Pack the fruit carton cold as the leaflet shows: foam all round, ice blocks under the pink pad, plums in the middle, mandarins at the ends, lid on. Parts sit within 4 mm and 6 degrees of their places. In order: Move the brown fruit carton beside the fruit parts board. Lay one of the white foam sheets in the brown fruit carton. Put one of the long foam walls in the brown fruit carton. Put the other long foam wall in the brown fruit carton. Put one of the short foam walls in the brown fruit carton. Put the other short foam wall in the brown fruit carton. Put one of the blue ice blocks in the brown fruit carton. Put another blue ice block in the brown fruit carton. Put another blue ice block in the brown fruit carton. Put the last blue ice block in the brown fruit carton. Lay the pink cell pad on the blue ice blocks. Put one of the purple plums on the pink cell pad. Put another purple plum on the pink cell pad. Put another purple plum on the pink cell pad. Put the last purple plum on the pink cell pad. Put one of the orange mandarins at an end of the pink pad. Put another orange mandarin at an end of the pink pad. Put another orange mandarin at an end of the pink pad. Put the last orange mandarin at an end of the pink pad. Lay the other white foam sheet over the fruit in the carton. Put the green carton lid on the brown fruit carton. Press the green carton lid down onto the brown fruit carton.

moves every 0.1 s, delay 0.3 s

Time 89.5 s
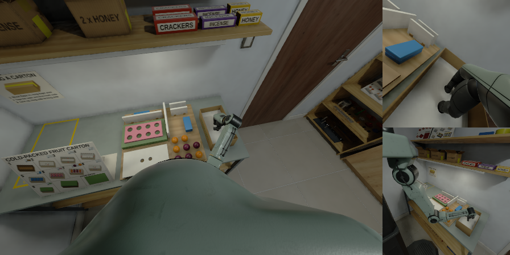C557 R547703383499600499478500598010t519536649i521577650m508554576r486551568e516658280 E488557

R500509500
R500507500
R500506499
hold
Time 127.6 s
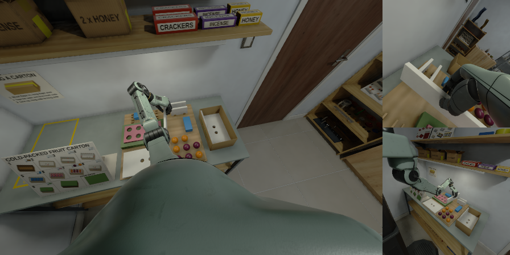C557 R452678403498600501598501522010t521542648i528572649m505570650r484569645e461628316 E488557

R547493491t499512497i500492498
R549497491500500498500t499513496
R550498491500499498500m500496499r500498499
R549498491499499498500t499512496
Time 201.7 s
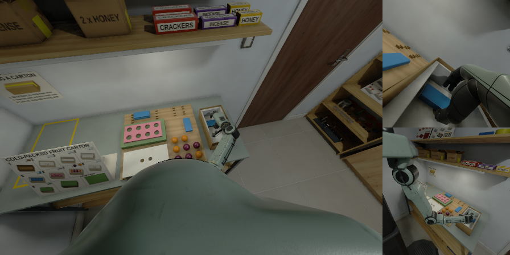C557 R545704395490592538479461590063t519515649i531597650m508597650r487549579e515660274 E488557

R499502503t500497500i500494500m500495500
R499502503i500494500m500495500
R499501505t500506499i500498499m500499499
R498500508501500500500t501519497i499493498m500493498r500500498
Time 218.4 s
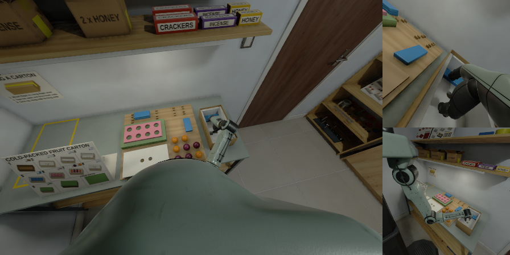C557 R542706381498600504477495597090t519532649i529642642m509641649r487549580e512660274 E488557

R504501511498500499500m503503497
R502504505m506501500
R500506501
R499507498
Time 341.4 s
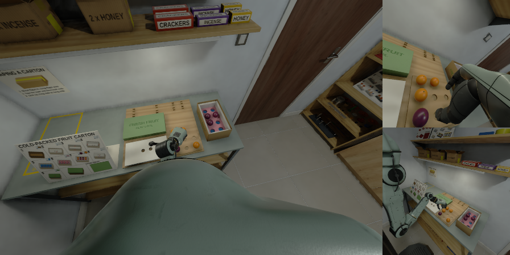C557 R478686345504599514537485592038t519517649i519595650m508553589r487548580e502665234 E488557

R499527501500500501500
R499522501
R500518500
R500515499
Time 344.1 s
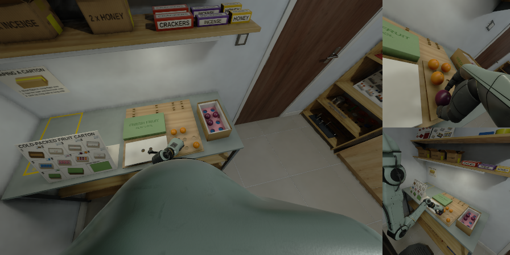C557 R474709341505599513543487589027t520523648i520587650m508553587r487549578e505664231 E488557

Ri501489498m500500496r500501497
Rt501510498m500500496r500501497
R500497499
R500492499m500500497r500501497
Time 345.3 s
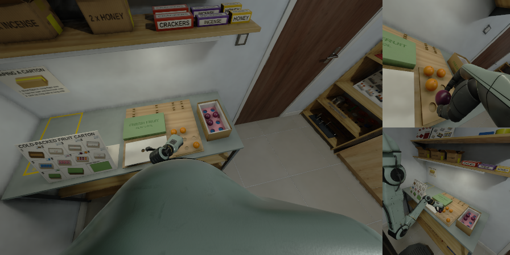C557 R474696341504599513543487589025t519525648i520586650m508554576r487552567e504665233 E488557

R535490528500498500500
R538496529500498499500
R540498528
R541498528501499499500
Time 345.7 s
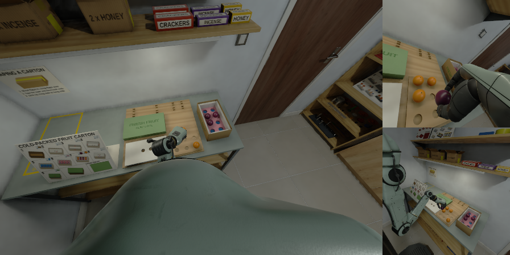C557 R482681347504599513542487590025t519525648i520586650m508554576r487552567e500665238 E488557

R542498528
R542497528501499500500
R542497527501498500500
R541498527
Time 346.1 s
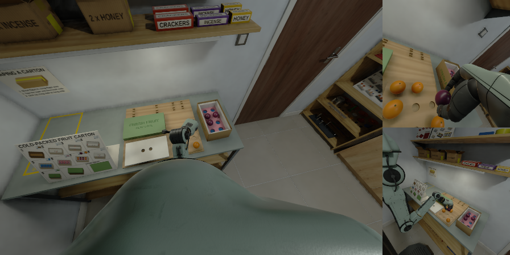C557 R499680359504599512540487591025t519525648i520586650m508554576r487552567e496666246 E488557

R540499528500499499500
R541498530500499499500
R541498530501499499500
R541498530501498499500
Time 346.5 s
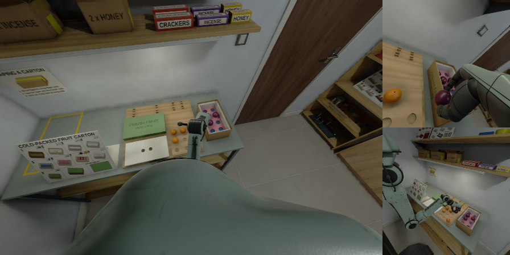C557 R518679371503599512538487592025t519525648i520585650m508554576r487552567e498665258 E488557

R540498529
R540498529501499500500
R537504526501499500500
R530515521
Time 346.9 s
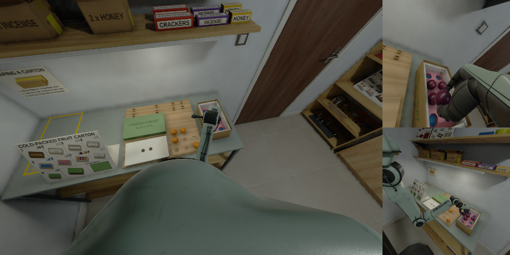C557 R536678384503599512535487593025t519525648i520585650m508554576r487552567e504662272 E488557

R520525514
R508530506501500499500
R500530501
R498527499
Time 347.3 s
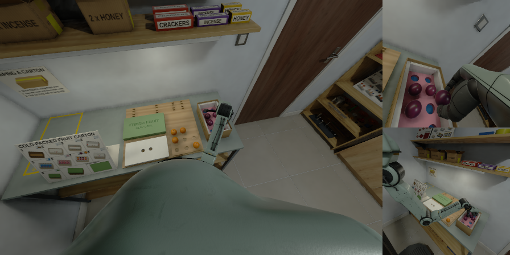C557 R552680395503599512534487593025t519525648i520585650m508554576r487552567e512657283 E488557

R498524500
R498520500
R499516500
R499512500
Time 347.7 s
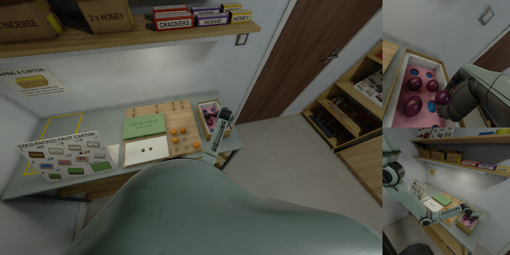C557 R554692397503599513533487593025t519525648i520585650m508554576r487552567e512658282 E488557

R499508499
hold
hold
hold
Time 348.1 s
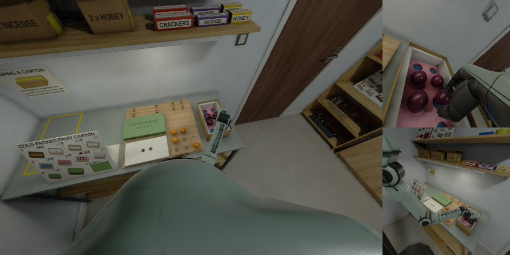C557 R554700397504599513533487593025t519525648i520585650m508554576r487552567e511658280 E488557

R499503500
R499505500
hold
hold
hold
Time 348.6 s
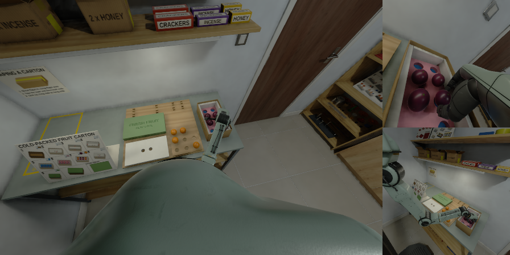C557 R554701397504599513533486593025t519525648i520585650m508554576r487552567e511658280 E488557

R500500500t500505499i501495499
Rt500501500i500499500
Rt500499500i500501500
Ri500501500
Rt500499500i500501500
Rt500499500i500501500
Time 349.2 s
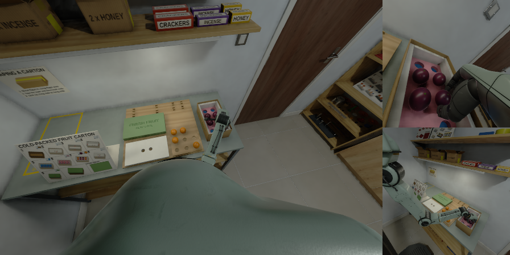C557 R554702397504599513533486593027t519524648i519586650m508554576r487552567e511658280 E488557

Rt500495500i500505500m500500501r500500501
Rt500493500i500508500m500499506r500498505
Rt500495500i500506500m500498509r500498506
Rm500498509r500499506
Rm500500507r500499507
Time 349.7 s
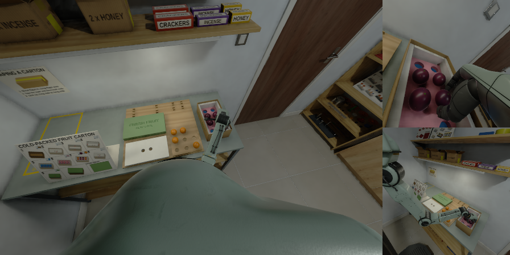C557 R554702397504599513533486593030t519522649i519589650m508554576r487552567e511658280 E488557

Rr500499506
Rm499501503r500498505
hold
hold
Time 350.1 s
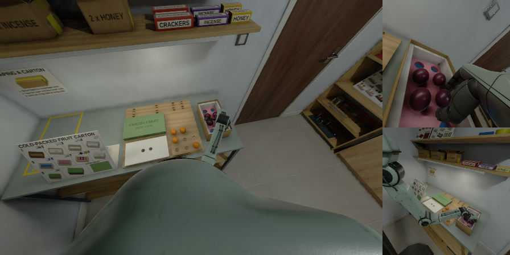C557 R554702397504599513533486593037t519517648i519595650m508552587r487550575e511658280 E488557

R500495500
R499488500
R499481500
R499474501
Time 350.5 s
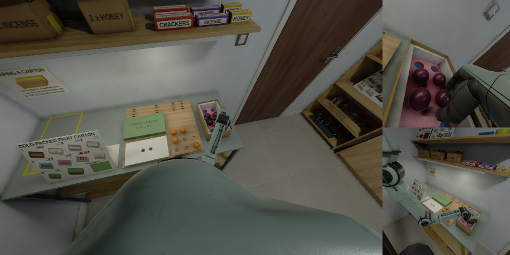C557 R554702397504599513533486593037t519517648i519595650m507553589r487548580e511658280 E488557

R499467500499499500500
R496463497499498500500
R488470488498493500500
R479481479496487500500
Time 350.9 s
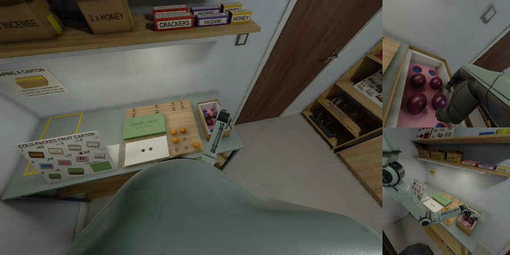C557 R553694397504599513533486593037t519517648i519595650m507553589r487548580e511658281 E488557

R475492475494484500500
R474499473494483500500
R473504472494483500500
R474504472494483500500
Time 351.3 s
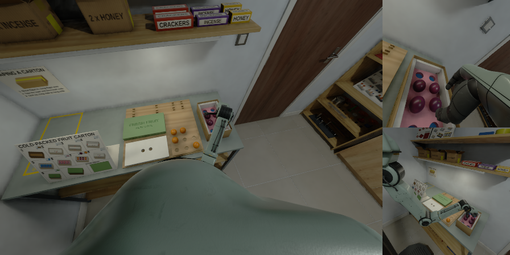C557 R548682392503599511523489597037t519517649i519595650m507553589r487548580e511658280 E488557

R474503472494483500500
R473502472494483500500
R474502472494483500500
R475504472493483500500
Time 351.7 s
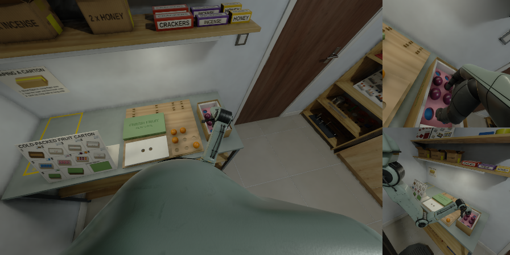C557 R537682380503600504498497600037t519517649i519595650m507553589r487548580e509661274 E488557

R475504473493483500500
R474504473494483500500
R472504472494483500500
R472506473494483499500
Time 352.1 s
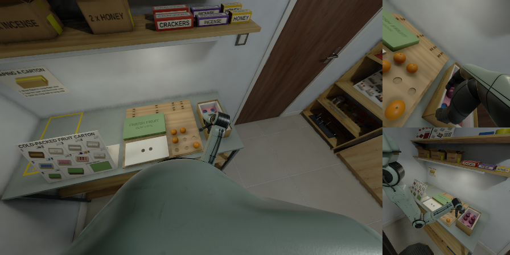C557 R525683367504600496473505596037t519517649i519595650m507553589r487548580e506662269 E488557

R476514478493485499500
R481522484492488498500
R489530491492493497500
R495532497494498497500
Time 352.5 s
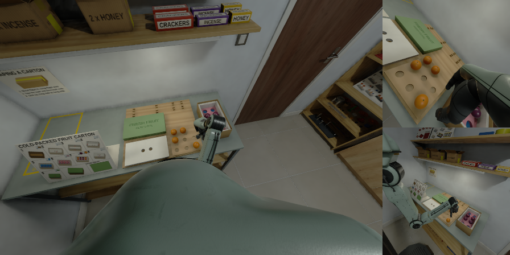C557 R513685355508599490450513586037t519517649i519595650m507553589r487548580e503664264 E488557

R498529500496500498500
R500525500498500499500
R500521500
R500517500
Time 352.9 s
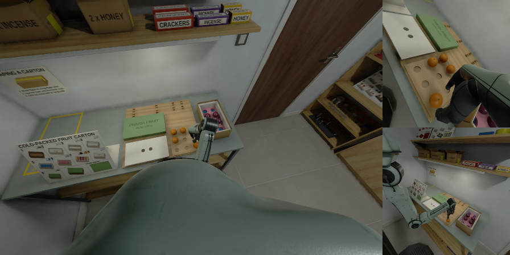C557 R508696350514597480441524577037t519517649i519595650m507553589r487548580e501664262 E488557

R500513499
R500510499500500499500
R500506500
hold
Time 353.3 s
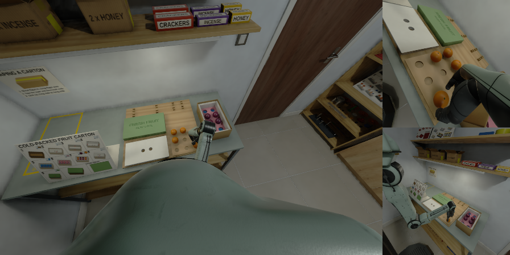C557 R508706351515596478442526577037t519517649i519595650m507553589r487548580e500664261 E488557

hold
hold
Rt500503500i500496500
Rt500507500i500493500
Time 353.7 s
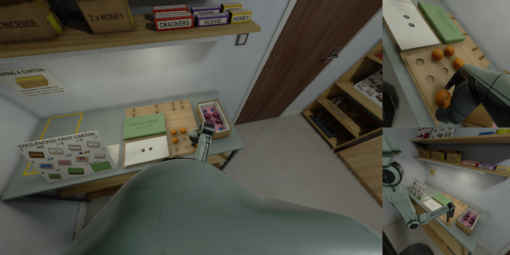C557 R508709350516596478442527577037t519517649i519595650m507553589r487548580e500665260 E488557

Rt500510500i500490500
Rt500511500i500489500
Rt500501500i500498500
Rt501503499i501495499m500500498r500501498
Rt501507498i501491498m501500496r500500496
Rt501508498
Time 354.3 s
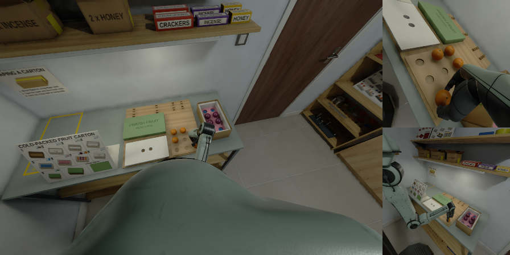C557 R508709350516596478442527577027t519524649i519588650m507553589r487548580e500665260 E488557

Rt500511498i501489498m500500496r500500496
Rt500510499m500500496r500500497
Rm500500496r500500497
Rm500500496r500501497
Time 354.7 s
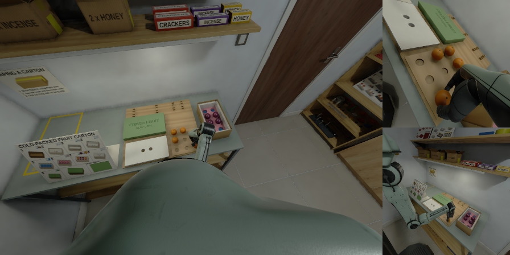C557 R508709350516596478442527577026t520525648i520587650m508553586r487548576e500665260 E488557

Rm500500496r500501497
R500497500
R500492500m500500497r500501497
R500486501
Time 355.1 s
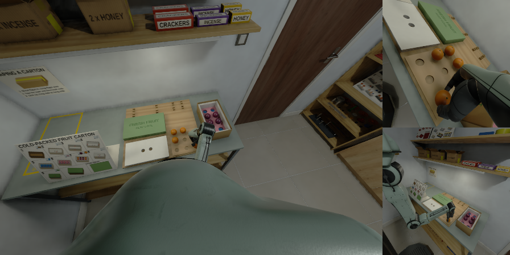C557 R508709350516596478442527577025t519525649i520586650m508553581r487549572e500665260 E488557

R499480501m500501498r500501498
R499472500501500501500r500502498
R501464499503500503500
R505460501504499504500
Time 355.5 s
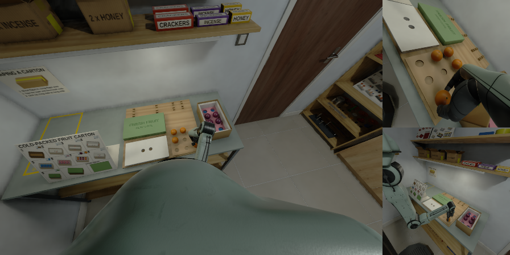C557 R508706351516596478442527577025t519525649i520586650m508553577r487550569e500664260 E488557

R511458506505498504500
R520465513504496503500
R531479521501493502500
R539490527499491501500
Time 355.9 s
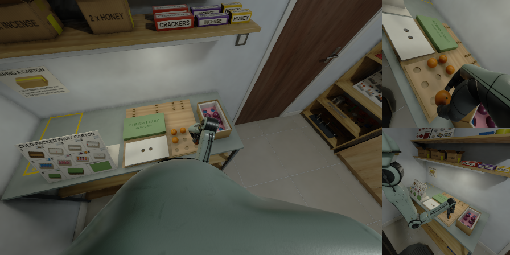C557 R509691351513598483440521577025t519525649i520586650m508554576r487552567e502664263 E488557

R542494529499491500500
R542495528500491500500
R541495527500491500500
R541495527501491499500
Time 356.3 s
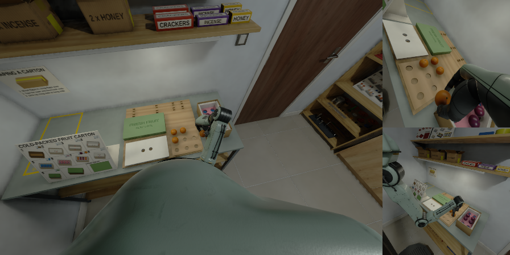C557 R521680359511599487432516572025t519525649i520586650m508554576r487552567e510660277 E488557

R542495527501491499500
R540500526500491499500
R535508523499492497500
R524518517498495495500
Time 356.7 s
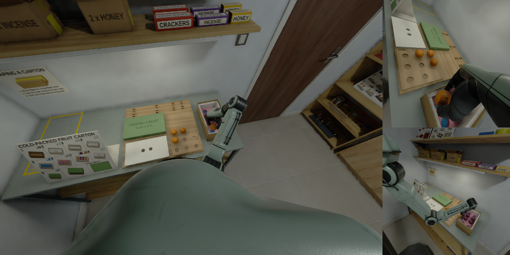C557 R539679372512599489423516561025t519525649i520586650m508554576r487552567e522651292 E488557

R511526510498498494500
R502530504498499494500
R499528501499500495500
R499525500500500497500
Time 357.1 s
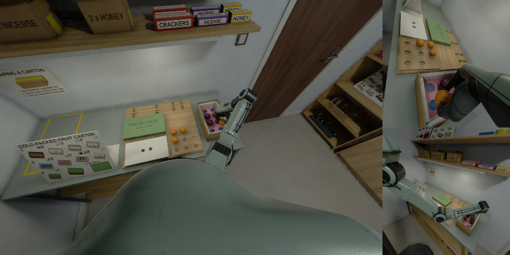C557 R554682381516598487417520552025t519525649i520586650m508554576r487552567e531640303 E488557

R499521499
R499516499
R499512500
R500508501
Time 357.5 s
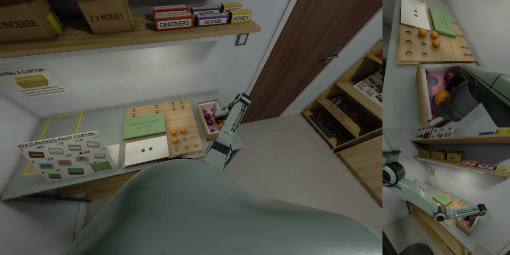C557 R556694382522596485418527550025t519525649i520586650m508554576r487552567e530640304 E488557

hold
R500500500
hold
hold
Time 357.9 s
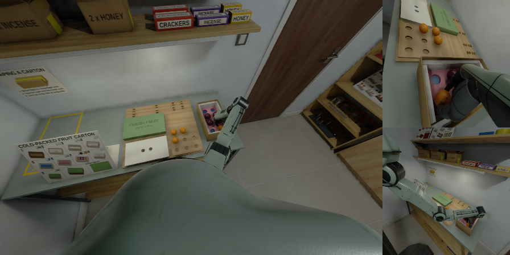C557 R556700382522596485418527550025t519525649i520586650m508554576r487552567e529641303 E488557

R500502500
R500505500
hold
hold
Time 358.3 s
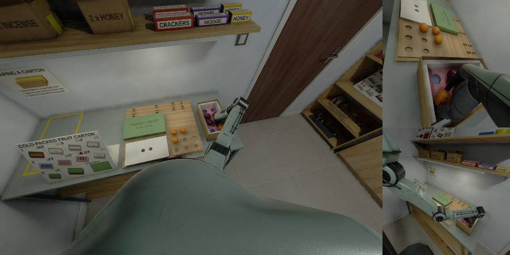C557 R556701382522596485418527550025t519525649i520586650m508554576r487552567e529641303 E488557

hold
Rt501505499i501495499
Rt500499500i500499500
R500500500i500501500
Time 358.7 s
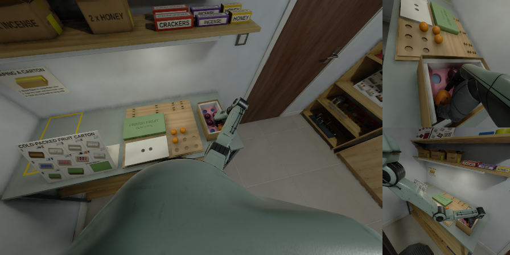C557 R556702382522596485418527550025t519525649i520586650m508554576r487552567e529641303 E488557

hold
Rt500499500i500501500
Ri500501500
Rt500495500i500505500m500500501r500500501
Rt500494500i500506500m500499506r500498505
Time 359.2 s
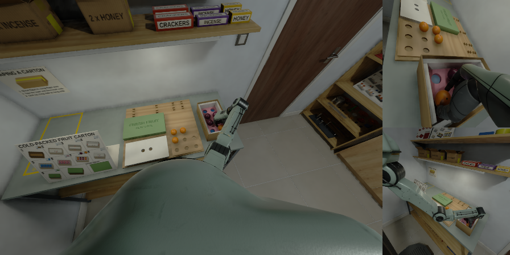C557 R556702382522596485418527550028t519523649i520587650m508554576r487552567e529641303 E488557

Rt500496500i500505500m500500507r500498506
Rm500500507r500499506
Ri500501500m500500507r500499507
Rm500499506r500499506
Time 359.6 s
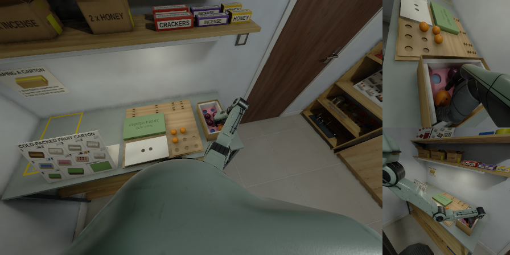C557 R556702382522596485418527550035t519518649i520593650m508553580r487551570e529641303 E488557

Rr500498505
Rr500499502
Rm500500501
hold
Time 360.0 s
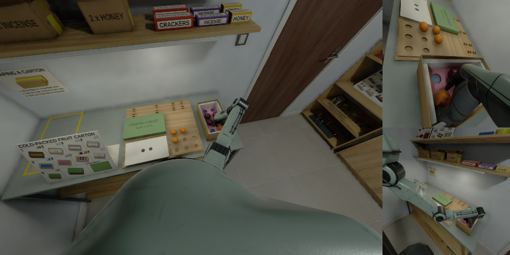C557 R556702382522596485418527550036t519518649i520594650m508553588r487549578e529641303 E488557

hold
R499495500
R498489500
R497482501
R497476502501500502500
R496468502503501505500
